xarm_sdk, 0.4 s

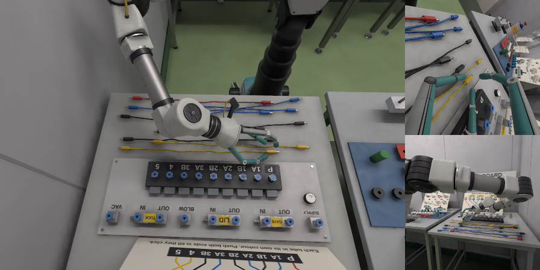R 518 -183 39, 6 82 -57, 89 22 41, 37, tips 0 -24 199, 22 13 199, -22 12 199. Base. Camera 762 -381 654, -43 0 -90, 3 100 -1
arm.set_servo_cartesian([517.9, -182.9, 39.3, 144.6, -45.2, 130.7])
arm.set_gripper_position(179)
arm.move_thumb(0.0, -24.0, 199.5)
arm.move_index(22.0, 12.9, 199.2)
arm.move_middle(-21.7, 12.2, 199.2)
base.move(0.0, 0.0, 0.0)

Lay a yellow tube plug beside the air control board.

arm.set_servo_cartesian([517.9, -170.0, 23.3, 144.2, -45.7, 130.5])
arm.set_gripper_position(119)
arm.move_thumb(0.0, -20.7, 199.5)
arm.move_index(18.3, 10.4, 199.2)
arm.move_middle(-18.1, 10.9, 199.2)
